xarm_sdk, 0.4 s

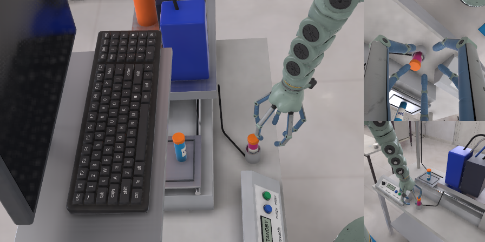R 248 -385 127, 15 -17 -97, 88 46 5, 65, tips 0 -39 191, 37 -12 191, 23 31 191, -23 31 191, -37 -12 192. Camera 1037 238 1381, -39 -51 -76, -72 68 -9
arm.set_servo_cartesian([247.6, -385.4, 127.2, 176.9, 12.8, 117.0])
arm.set_gripper_position(301)
arm.move_thumb(0.0, -38.7, 191.3)
arm.move_index(36.8, -12.0, 191.1)
arm.move_middle(22.6, 31.0, 191.2)
arm.move_ring(-22.6, 31.1, 191.2)
arm.move_little(-37.1, -12.1, 191.8)

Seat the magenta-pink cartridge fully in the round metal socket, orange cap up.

arm.set_servo_cartesian([215.8, -353.2, 148.0, 177.2, 12.2, 117.0])
arm.set_gripper_position(303)
arm.move_thumb(0.0, -38.8, 191.2)
arm.move_index(36.4, -11.6, 191.3)
arm.move_middle(22.8, 31.3, 190.9)
arm.move_ring(-23.5, 31.6, 191.0)
arm.move_little(-37.3, -11.9, 191.8)
